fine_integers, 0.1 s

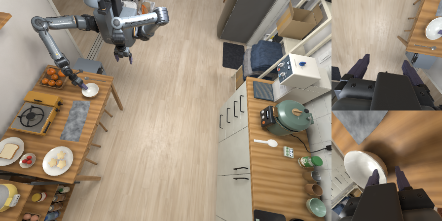R 488 -237 47, 10 36 -93, -24 -90 -37, 47. L 370 170 386, 0 0 -100, 0 -100 0, 94. Base. Camera 1149 558 1342, -41 -1 -91, -17 98 7
48790,-23662,4707,-27387,3615,-685,4697,36974,16964,38587,-31414,4,2,9400,0,0,0

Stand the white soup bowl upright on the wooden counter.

48831,-23427,4139,-27383,3587,-706,4295,36993,16971,38597,-31421,3,-3,9400,3,2,1
